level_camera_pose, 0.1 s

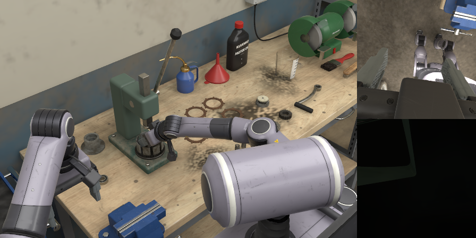R -134 977 1185, -46 70 55, 76 0 65, 44. L -236 674 608, 0 100 0, 76 0 65, 94. Camera 1049, -2 60 80, 100 3 0
R467744546454570555576500565044 L441668402500600500576500565094

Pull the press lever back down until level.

R467744546453570555576500565050
